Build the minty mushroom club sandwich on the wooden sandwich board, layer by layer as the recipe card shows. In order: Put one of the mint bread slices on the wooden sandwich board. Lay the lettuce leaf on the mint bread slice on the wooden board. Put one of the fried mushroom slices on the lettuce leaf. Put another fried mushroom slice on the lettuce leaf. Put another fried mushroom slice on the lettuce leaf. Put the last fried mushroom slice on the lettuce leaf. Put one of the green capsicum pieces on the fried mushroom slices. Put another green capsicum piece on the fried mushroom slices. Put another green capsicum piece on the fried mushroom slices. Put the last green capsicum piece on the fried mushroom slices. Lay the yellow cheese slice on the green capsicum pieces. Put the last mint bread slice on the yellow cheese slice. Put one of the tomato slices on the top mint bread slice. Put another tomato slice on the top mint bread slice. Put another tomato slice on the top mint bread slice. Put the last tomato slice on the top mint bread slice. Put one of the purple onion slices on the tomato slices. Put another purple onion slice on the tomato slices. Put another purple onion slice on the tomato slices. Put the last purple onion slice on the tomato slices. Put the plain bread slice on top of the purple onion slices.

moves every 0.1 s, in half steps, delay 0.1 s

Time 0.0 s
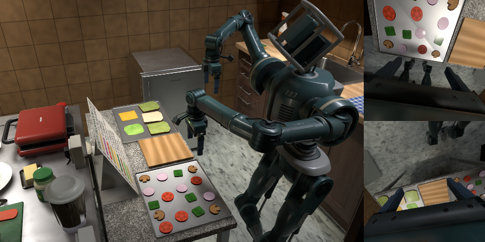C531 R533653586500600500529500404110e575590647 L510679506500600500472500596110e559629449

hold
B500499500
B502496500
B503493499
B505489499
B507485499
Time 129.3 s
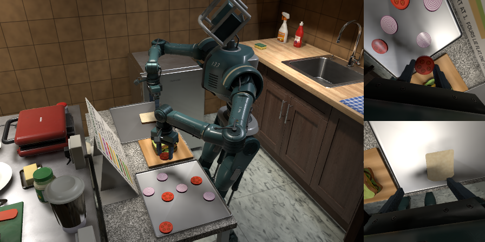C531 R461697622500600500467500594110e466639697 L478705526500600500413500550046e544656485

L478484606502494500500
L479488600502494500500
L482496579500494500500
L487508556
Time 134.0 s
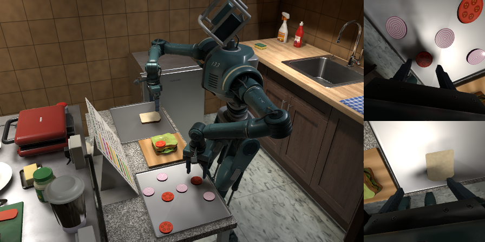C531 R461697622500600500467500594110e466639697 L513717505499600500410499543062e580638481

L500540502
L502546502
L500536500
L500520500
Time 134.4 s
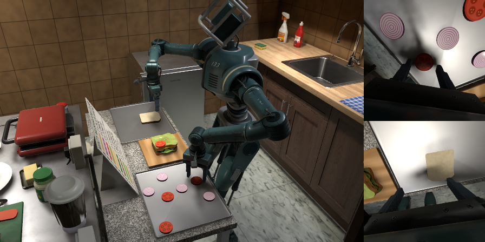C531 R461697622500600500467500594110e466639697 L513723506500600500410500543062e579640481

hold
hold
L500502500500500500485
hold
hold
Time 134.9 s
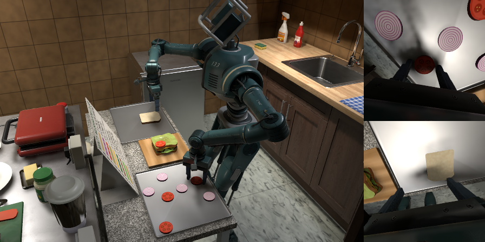C531 R461697622500600500467500594110e466639697 L513725506500600500410500543062e578641481

hold
hold
hold
L500490498
L500478500
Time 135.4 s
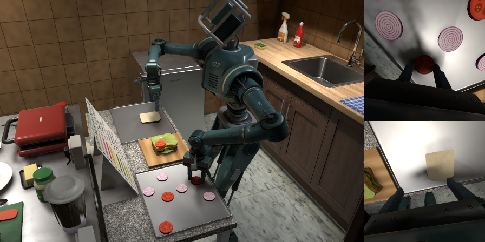C531 R461697622500600500467500594110e466639697 L513725506500600500410500543047e578641481

L495466509
L487458524
L474456550
L463462573
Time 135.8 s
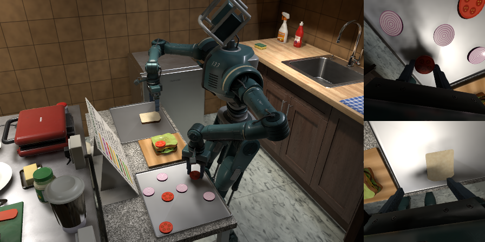C531 R461697622500600500467500594110e466639697 L511718509500600500410500543047e578640481

L457468588
L454472593e408552504
L456474595
L458474596
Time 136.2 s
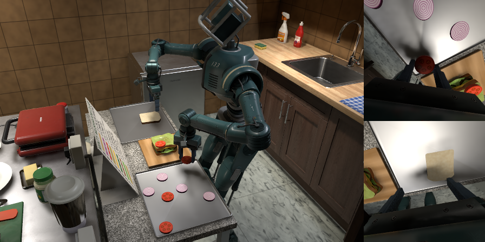C531 R461697622500600500467500594110e466639697 L502711527500600500410500543047e564650480

L458474596
L456474595500502500500
L454476597
L454480597
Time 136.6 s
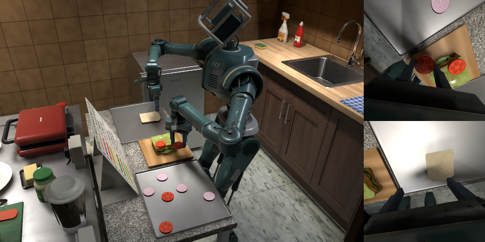C531 R461697622500600500467500594110e466640697 L493705547500600500410500544047e541659486

L454484595e395502562
L455490591e405486561
L465500571
L478510547
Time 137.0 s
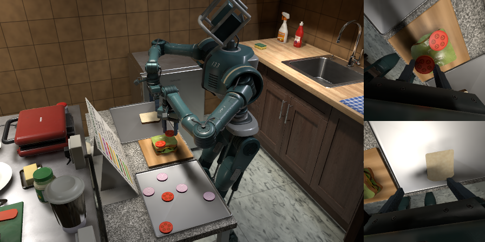C531 R461697622500600500467500594110e466640697 L483703566500600499410500544047e518661499

L489514522
L495512507
L500508502
L500506500
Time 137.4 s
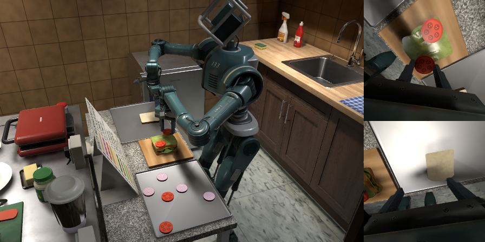C531 R461697622500600500467500594110e466640697 L481705571500600500410500544047e513662504

L500504500
hold
hold
hold
L500512500
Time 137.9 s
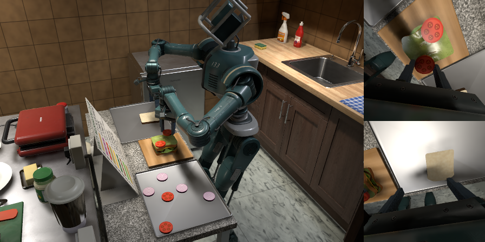C531 R461697622500600500467500594110e466640697 L481706571500600500410500544047e513663504

L502524500
L502528500
L500522500500500500509
L498512500
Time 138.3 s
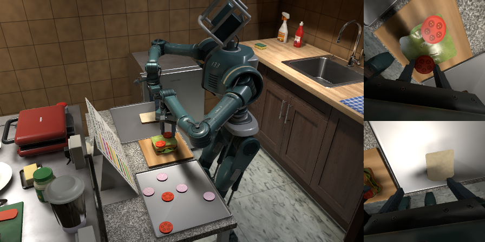C531 R461697622500600500467500594110e466640697 L481710571500600500410500544048e514664504

L500504500
hold
hold
hold
L500488500
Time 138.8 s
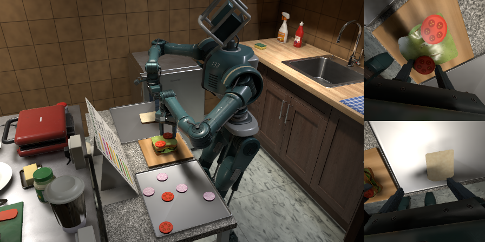C531 R461697622500600500467500594110e466640697 L481711571500600500410500544056e515665504

L499476496500502500500
L499472480500506500500
L500474456500512500506
L500484427500520500500
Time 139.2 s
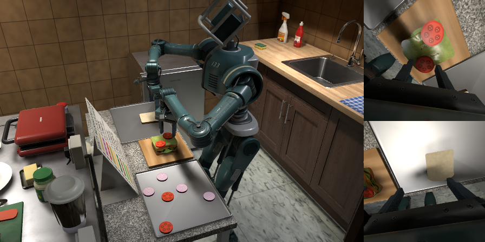C531 R461697622500600500467500594110e466640697 L481707568500600500412500547056e515663503

L500494405500526500500
L502500393500528498500
L504500391500530498500
L504502391500530500500
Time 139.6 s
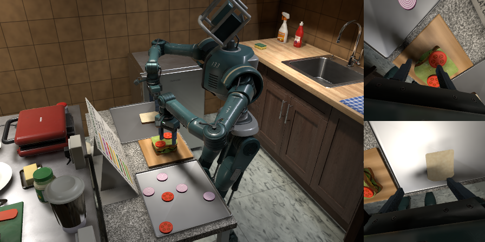C531 R461697622500600500467500594110e466640697 L482705548500600500422500562062e528658492

L502502391500530500500
L499506387500530500500
L497510385500530500500
L497510387498530500500
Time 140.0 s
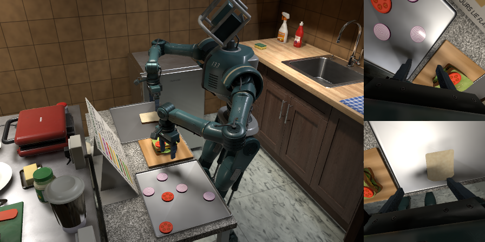C531 R461697622500600500467500594110e466640697 L482706525500600501437500578062e543653484

L498508391498530500500
L498508395500530500500
L500510393500530500500
L500514395498530500500
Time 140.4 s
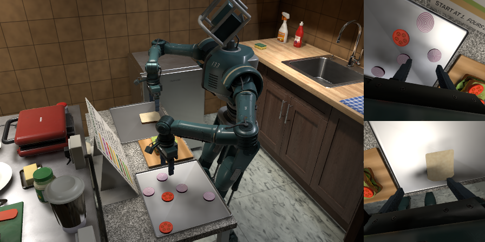C531 R461697622500600500467500594110e466640697 L482708502500600501455499589062e553650481

L501520401498528500500
L500528427498520500500
L502532455500512500500
L500526482
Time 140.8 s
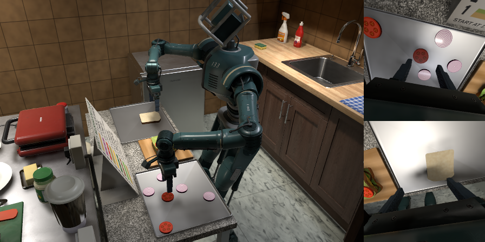C531 R461697622500600500467500594110e466640697 L482713484500600500471500596062e557649481

L499516494
L500510500
hold
hold
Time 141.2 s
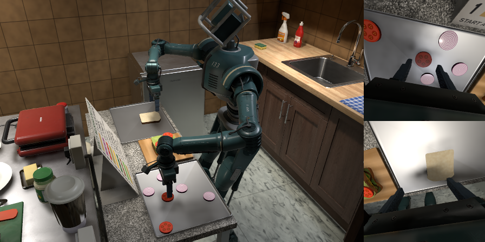C531 R461697622500600500467500594110e466640697 L483716482500600501472500596062e556650481

L500500500
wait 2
L502520500
L502540502
L502546502500502500500
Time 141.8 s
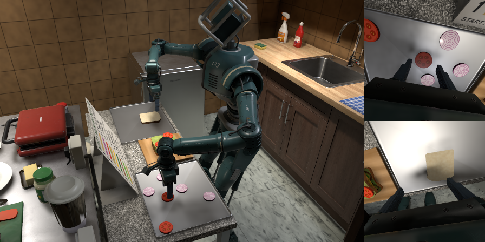C531 R461697622500600500467500594110e466640697 L483719482500600500472500596062e557651481

L500536500
L502520500
L500508500
hold
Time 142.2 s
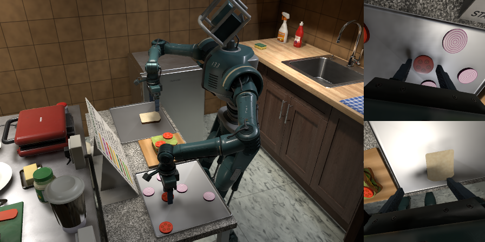C531 R461697622500600500467500594110e466640697 L483725482500600500473500596062e556653482

L500502500500500500485
hold
hold
hold
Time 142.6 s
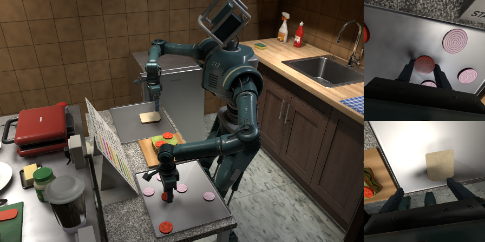C531 R461697622500600500467500594110e466640697 L483725482500600500473500596048e556653481

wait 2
L500490500
L500478502
L497464510500502500500
L495458527500506500500
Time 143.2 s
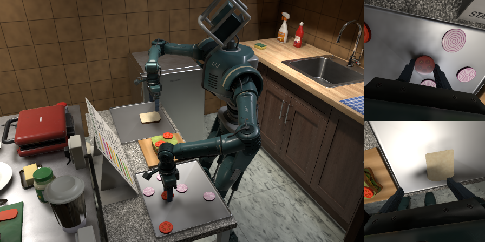C531 R461697622500600500467500594110e466640697 L483723482500600500473500596048e556652481

L491462558500514500500e492488499
L487468584500522500500
L483472601500526500500
L481476603500526500500
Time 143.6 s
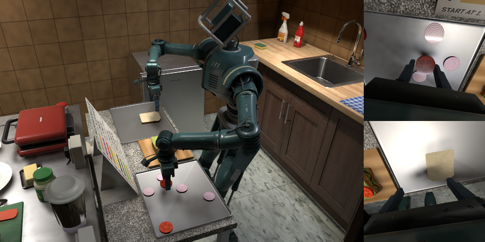C531 R461697622500600500467500594110e466640697 L481715493500600500483500598048e554650481

L479480604500526500500
L477480604502526500500
L480478606502526500500
L484478605500526500500
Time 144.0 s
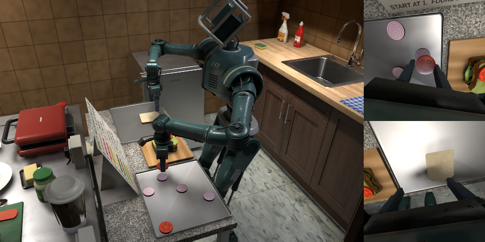C531 R461697622500600500467500594110e466640697 L477711515500600500502500600048e545653484

L485480603500526500500
L485482603500526500500
L485482603500526500500
L484480605500528500500
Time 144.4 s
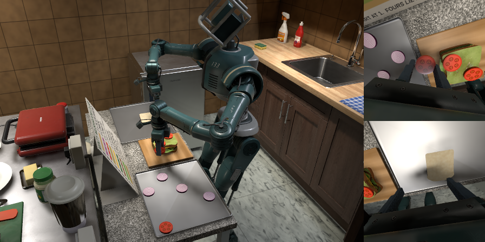C531 R461697622500600500467500594110e466640697 L473706537500600500521500598048e531656489

L484480605502526500500
L485484601502524500500
L488496578500520500500
L491508554500514500500
